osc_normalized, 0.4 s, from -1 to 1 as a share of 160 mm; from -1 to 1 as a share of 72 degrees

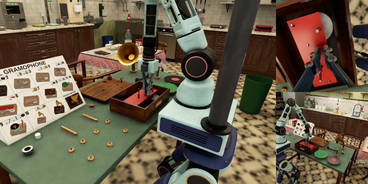R 328 -181 93, -1 0 -100, -100 0 1, 11. Base. Camera -115 661 530, 46 -78 -42, -85 -52 3

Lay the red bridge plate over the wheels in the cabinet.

[-0.004, 0.002, -0.016, 0.000, 0.000, 0.000, 1.00, 0.000, 0.000, 0.000]
